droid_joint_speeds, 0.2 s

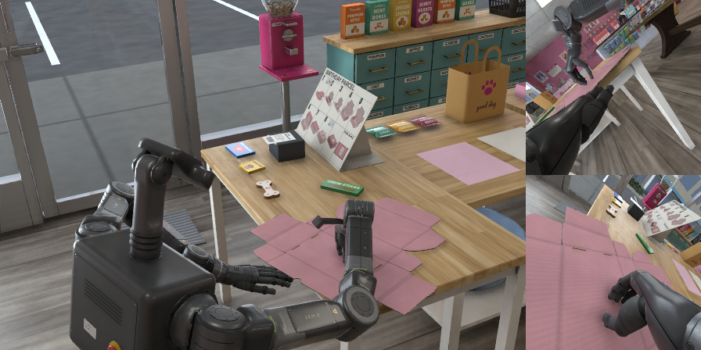R joints 85 13 -54 63 66 -71 -13, 680 -20 777, 0 0 -100, 62 79 0, 27, tips 15 25 124, 21 65 124, 4 68 125, -12 71 122, -28 73 110. L joints 90 54 -110 135 2 -49 81, 439 81 697, 28 -20 -94, -76 55 -34, 29, tips 56 -104 74, 27 -143 96, 4 -153 102, -18 -144 98, -40 -123 85. Torso joints 129. Base. Camera -402 -910 1738, 60 67 -45, 73 -69 -5

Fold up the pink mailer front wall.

[0.01, 0.00, 0.00, 0.01, 0.00, -0.01, 0.01, 0.73, -0.005, -0.005, 0.005, 0.000, 0.005, 0.000, 0.000, 0.000, 0.000, 0.000, 0.000, 0.000, 0.000, 0.000, 0.000, 0.18, -0.02, -0.05, 0.11, 0.12, -0.12, 0.05, 0.69, 0.000, 0.000, 0.000, 0.000, 0.000, 0.000, 0.000, 0.000, 0.000, 0.000, 0.000, 0.000, 0.000, 0.000, 0.000, -0.001, 0.000, 0.000, 0.00]
